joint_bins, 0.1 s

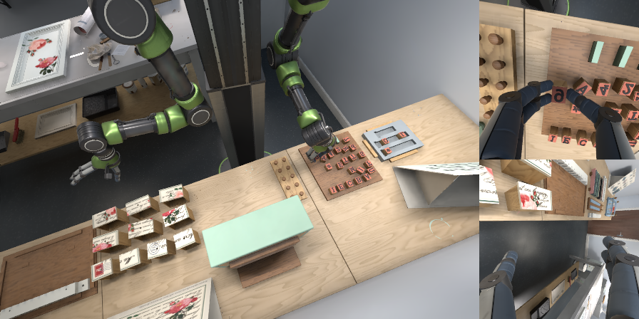R joints 70 -15 125 0 -100 0, 217 -595 1082, 26 -72 -65, 22 -61 76, 126, tips 0 -75 146, 12 74 147, -12 74 147. L joints 8 -35 116 -38 -87 -80, 212 301 926, 1 -4 -100, -24 97 -4, 18, tips 0 18 145, 12 -17 146, -12 -17 146. Torso joints 828. Base. Camera 611 -22 1799, -46 -2 -89, 15 98 -10

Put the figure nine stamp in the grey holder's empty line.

128 128 128 128 128 128 255 128 128 128 128 128 128 128 128 128 135 136 123 128 129 120 7 128 128 128 128 128 128 128 128 128 128 128 128 128
